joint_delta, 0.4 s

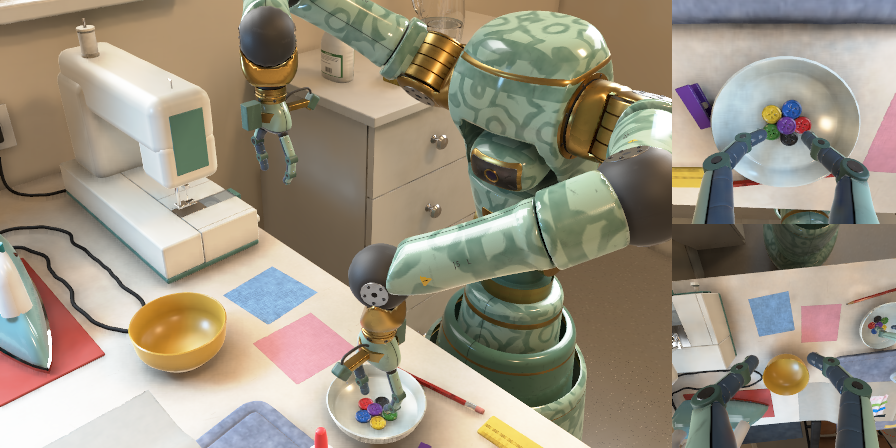R joints 142 41 -120 106 120 -83 -34, 398 -141 216, 0 0 -100, 3 100 0, 38, tips 0 -25 97, 0 23 97. L joints 114 28 -125 93 103 -62 148, 449 101 33, 0 0 -100, 0 -100 0, 27, tips 0 19 97, 0 -18 97. Torso joints 244. Camera 837 467 597, -57 -63 -53, -74 67 0

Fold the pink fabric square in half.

R397405477482442614574503t500499500i500503500 L585571529555540420473501t500500500i500500500 T501
